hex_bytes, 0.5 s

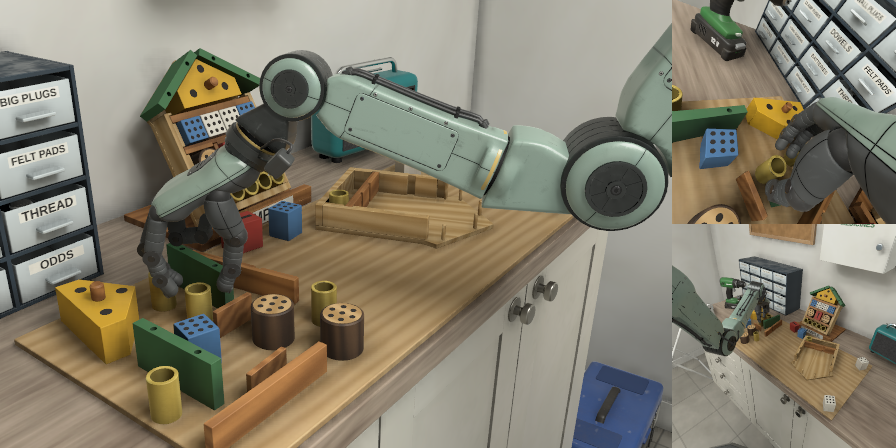R -165 400 749, 0 100 0, -100 0 3, 43, tips 19 25 148, 31 88 150, 8 87 150, -14 48 79. Base. Camera 469, 0 40 92, 100 0 0

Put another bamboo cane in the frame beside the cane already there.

818804844800800800AF27FE8348007F47BF8008077BF800800800800800800800
